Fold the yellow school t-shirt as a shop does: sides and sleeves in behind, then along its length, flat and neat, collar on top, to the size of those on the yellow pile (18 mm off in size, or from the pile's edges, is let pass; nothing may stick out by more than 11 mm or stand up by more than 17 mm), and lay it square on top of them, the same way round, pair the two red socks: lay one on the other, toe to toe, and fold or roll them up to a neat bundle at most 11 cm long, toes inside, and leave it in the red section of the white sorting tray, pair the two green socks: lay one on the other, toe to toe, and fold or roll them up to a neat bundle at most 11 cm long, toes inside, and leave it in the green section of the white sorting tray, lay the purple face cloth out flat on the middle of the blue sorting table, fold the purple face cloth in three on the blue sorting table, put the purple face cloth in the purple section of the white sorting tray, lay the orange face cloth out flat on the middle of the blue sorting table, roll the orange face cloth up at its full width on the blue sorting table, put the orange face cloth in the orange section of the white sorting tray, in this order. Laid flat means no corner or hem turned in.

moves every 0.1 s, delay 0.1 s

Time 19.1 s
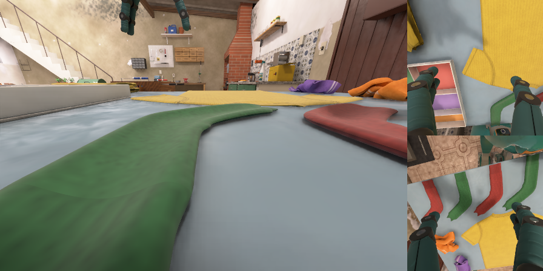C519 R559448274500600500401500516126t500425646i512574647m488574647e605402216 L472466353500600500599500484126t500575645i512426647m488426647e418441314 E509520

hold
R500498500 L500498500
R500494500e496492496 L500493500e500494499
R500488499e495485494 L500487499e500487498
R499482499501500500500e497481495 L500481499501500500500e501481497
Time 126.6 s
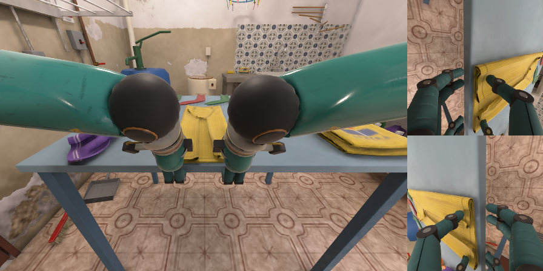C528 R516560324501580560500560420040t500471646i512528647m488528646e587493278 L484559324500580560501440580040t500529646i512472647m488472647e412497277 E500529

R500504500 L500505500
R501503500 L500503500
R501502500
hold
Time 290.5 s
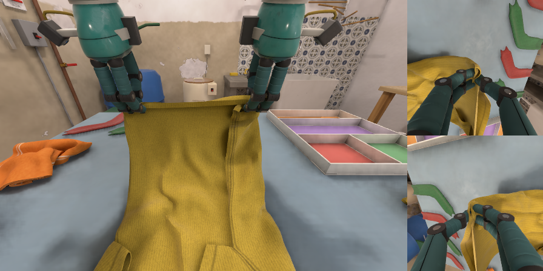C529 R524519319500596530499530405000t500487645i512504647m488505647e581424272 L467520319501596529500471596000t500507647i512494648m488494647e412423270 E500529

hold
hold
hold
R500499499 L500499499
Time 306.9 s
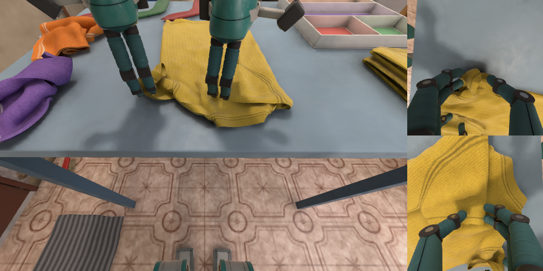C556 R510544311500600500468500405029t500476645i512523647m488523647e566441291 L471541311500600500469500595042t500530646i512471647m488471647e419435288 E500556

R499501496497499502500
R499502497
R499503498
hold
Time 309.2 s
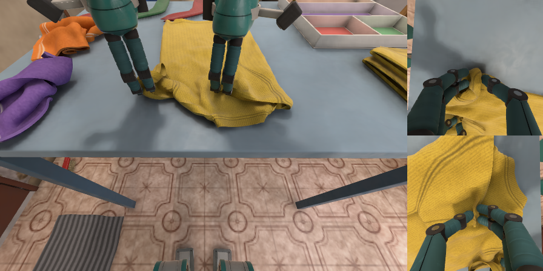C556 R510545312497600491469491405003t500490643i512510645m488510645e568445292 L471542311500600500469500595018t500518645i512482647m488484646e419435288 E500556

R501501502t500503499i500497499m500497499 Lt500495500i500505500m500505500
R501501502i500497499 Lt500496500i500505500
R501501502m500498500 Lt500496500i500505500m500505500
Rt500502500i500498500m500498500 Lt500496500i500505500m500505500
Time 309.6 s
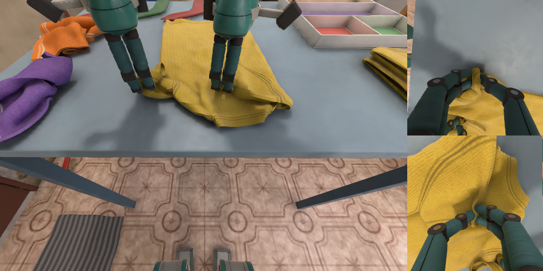C556 R511546313497600491469491405000t500492642i512508644m488508644e568446292 L471542311500600500469500595008t500513645i512488647m488489647e419435288 E500556

Lt500496500i500505500m500505500
Ri500498500m500498500 Lt500496500i500505500m500505500
Rt500503499i500497500m500497500 Lt500495500i500505500m500505500
Lt500495500i500505500m500505500
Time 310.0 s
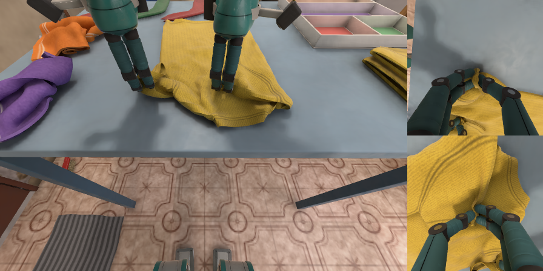C556 R511546313497600491469491405000t500492643i512507645m488508645e568446292 L471542311500600500469500595000t500509646i512492647m488494647e419435288 E500556

Ri500497499m500497499 Lt500494500i500506500m500506500
Rt500504499i500496499m500497499 Lt500498499i500507499
Lt500494498i500506498m500505498
Lt500490495i500509496m500508496
Rm500496499 Lt500486494i500511495m500510495
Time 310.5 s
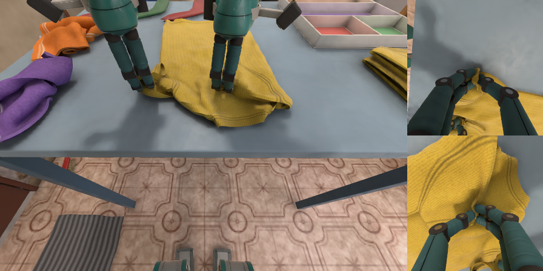C556 R511546313497600491469491405000t500492644i512507645m488507646e568446292 L471542311500600500469500595000t500509647i512494648m488496648e419435288 E500556

hold
Li500510495
Rt500505498
hold
Ri500496498
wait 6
R500498500 L499499500
R501495500 L498497500
R503492500 L496496501
R504490500 L494495501
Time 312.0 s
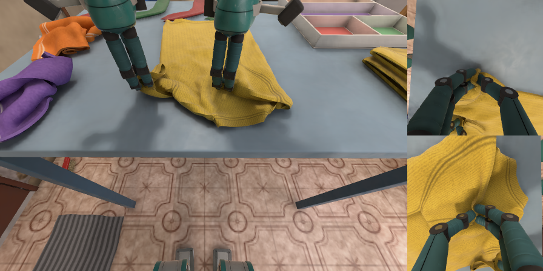C556 R511544313497600492469491405000t500492644i512507645m488507646e568445292 L470541311500600500469500595000t500509647i512494648m488496648e418435288 E500556

R504489501 L493494500
R503487500 L492493500
R503487499 L492493500
R503488499 L492493500
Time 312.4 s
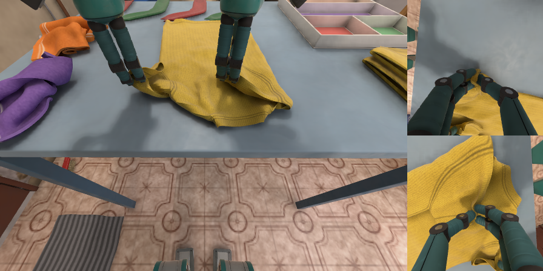C556 R513539313497600492469491405000t500492644i512507645m488507646e571441290 L467538312500600500469500595000t500509647i512494648m488496648e415433286 E500556

R503491500 L495495500
R503494500 L497497500
L498499499
hold
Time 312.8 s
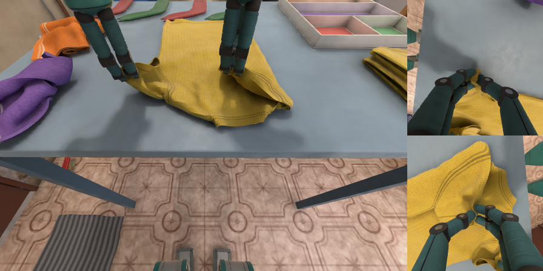C556 R514536313497600492469491405000t500492644i512507645m488507646e573439290 L465537312500600500469500595000t500509647i512494648m488496648e413432285 E500556

R500500500
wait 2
R502496500501501499500 L499500500
R505492500502503499500 L498499500
R510487500502504499500 L497498500
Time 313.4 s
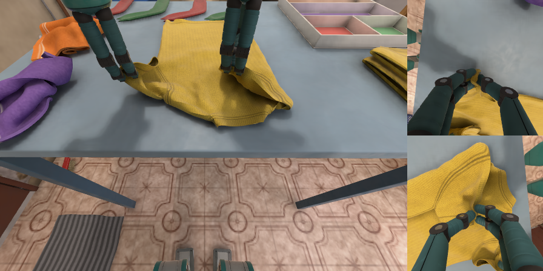C556 R514535313498600492468492406000t500492644i512507645m488507646e573437289 L465537311500600500469500595000t500509647i512494648m488496648e412432284 E500556

R514484499503505499500 L496499500
R516482499504505499500 L496499500
R516483499504506499500 L495498500
R518485500502506498500 L495498500
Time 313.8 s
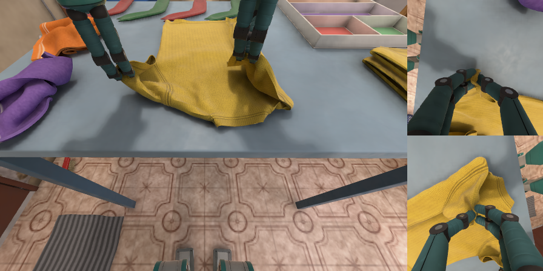C556 R520528313499600498461497408000t500492644i512507645m488507646e579430286 L463536311500600500469500595000t500509647i512494648m488496648e411431284 E500556

R520488500501507499500 L495498500
R521490499501507499500 L495499500
R522491498500508500500e516489489 L495499501
R523491498500508500500 L496499501
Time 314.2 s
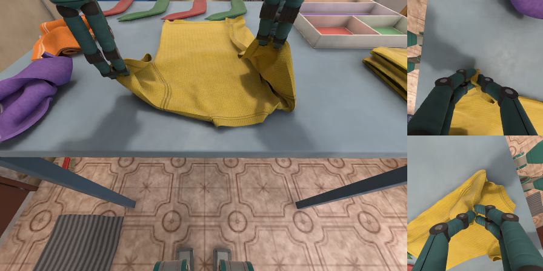C556 R528523313500600500453500412000t500492644i512507645m488507646e585427283 L461535311500600500469500595000t500509647i512494648m488496648e410431283 E500556

R525492499500508500500 L496499500
R524496499500508499500i500496499 L496500499
R524498500500508499500 L496499500500501500500
R524499500500508500500 L496499501
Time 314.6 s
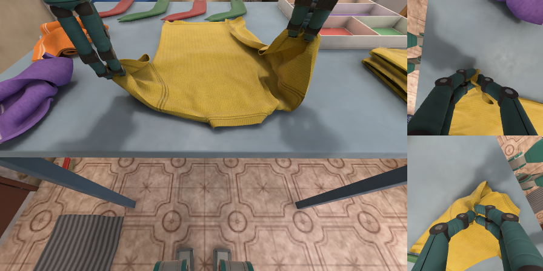C556 R539520312500600500441500419000t500492644i512507645m488507646e594424277 L459535312500600500469500595000t500509647i512494648m488496648e408431282 E500556

R524501500500508500500 L496500500
R524503500500507500500 L497501500
R524505500499507500500 L496501500
R523506500500508500500 L495500501
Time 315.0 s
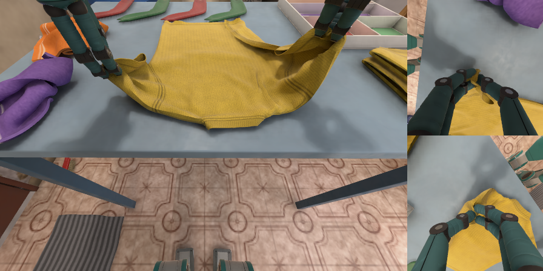C556 R548521312500600500433500425000t500492644i512506645m488506645e600424274 L458535312500600500470500595000t500509647i512494648m488496648e407431282 E500556

R522506499500508500500i500496498 L495500500
R521508499500506499500 L496500500
R521510499500505499500 L496500500
R520510500500504500500 L495500500
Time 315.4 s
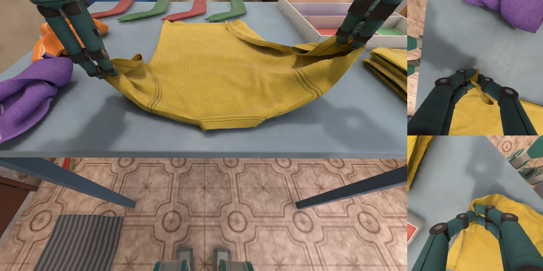C556 R559524312501600500425500434000t500493644i512506645m488506645e606426270 L456536312500600500470500595000t500509647i512494648m488496648e405431281 E500556

R520511499500504500500 L494500500
R520512498500504500500e508504494 L494500500
R519513499500503500500e508504495 L495500500
R517512500501503500500e507504496 L496500500
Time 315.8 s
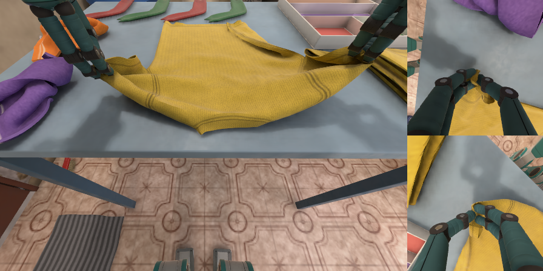C556 R568529311500600500421500438000t500493644i512506645m488506645e610428267 L453536312500600500470500595000t500509647i512494648m488496648e404431280 E500556

R515513499500503500500 L496503499
R511507500 L497500501
R509505499500501500500 L497500500
R505503499
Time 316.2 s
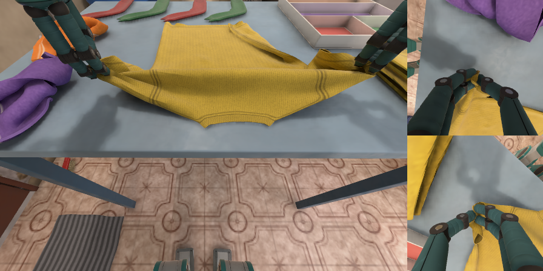C556 R573533311500600500420500441000t500493644i512507645m488506645e613430266 L452536312500600500470500595000t500509647i512494648m488496648e403431279 E500556

R502501500
hold
hold
hold
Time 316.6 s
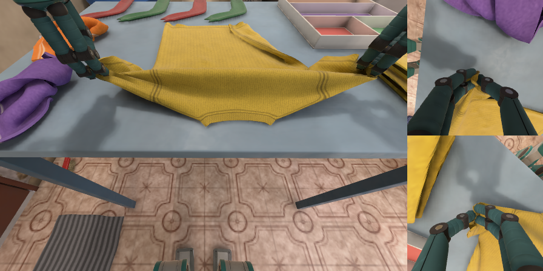C556 R574534311500600500419500441000t500493644i512507645m488506645e613430266 L451536312500600500470500595000t500509647i512494648m488496648e402431279 E500556

E500493
E500474
E500451
E500440
